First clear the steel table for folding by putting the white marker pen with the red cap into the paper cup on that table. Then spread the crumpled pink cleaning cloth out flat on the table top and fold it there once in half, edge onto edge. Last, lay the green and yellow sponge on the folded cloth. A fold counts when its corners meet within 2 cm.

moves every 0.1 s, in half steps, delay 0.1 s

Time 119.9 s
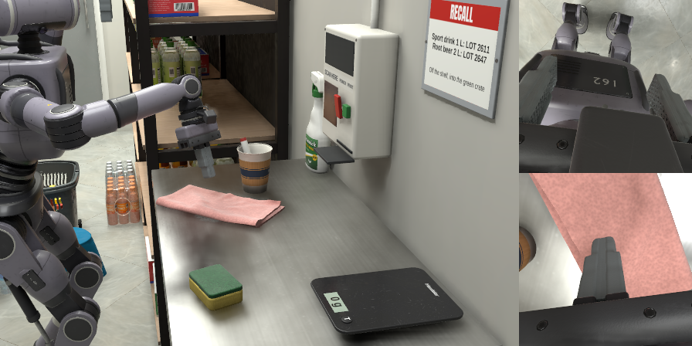C520 R469625586526595482432505427000e396586558 L391541682501600500522499402094e345515730

R560496444492454488500
R571500462494454489500
R581506481494456489500
R589512499494456489500
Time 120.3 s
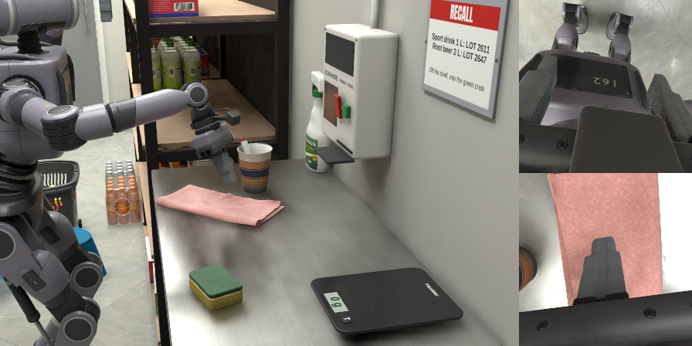C520 R484625575539591488462505408000e395586557 L390541681501600500522499402094e345515730

R594514508494456489500
R594514514494458489500
R587512516494462489500
R556508512495474493500
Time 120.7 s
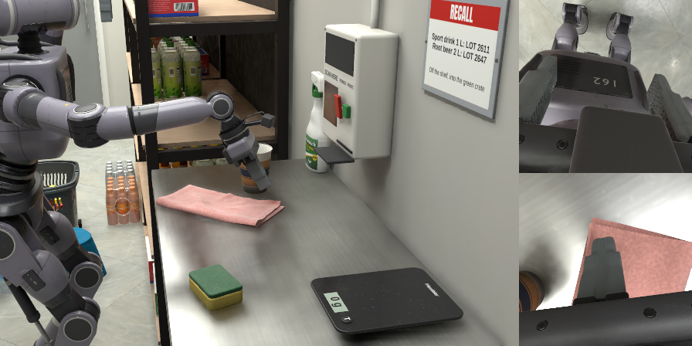C520 R504627576548588498493502400000e405588567 L391541682501600500522499402094e345515730

R523502507
hold
hold
hold
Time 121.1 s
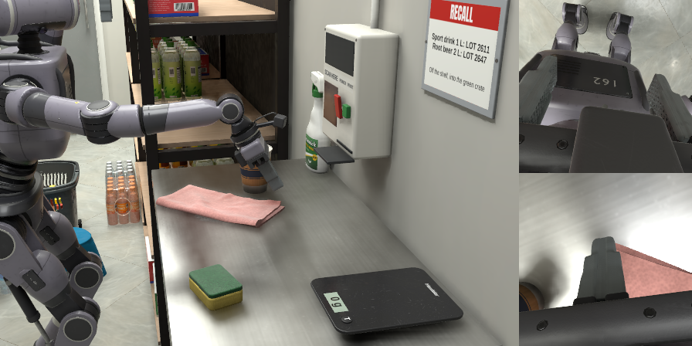C520 R509628577550587501501500400000e410588575 L391541682501600500522499402094e345515730

hold
R497528500
R496552499
R497548497
R499530499
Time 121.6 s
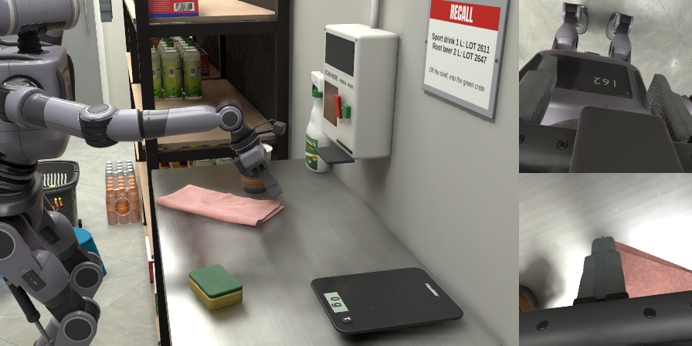C520 R509634577550587501501500400000e409590574 L391541682501600500522499402094e345515730

R503516503
R507508504
R506496502
R503482497
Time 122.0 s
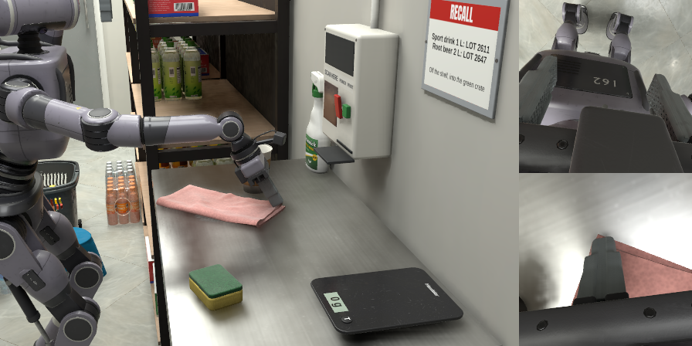C520 R509638577550587501501501400000e410592575 L391541682501600500522499402094e345515730

R493468483
R485458468
R477456453
R474460448
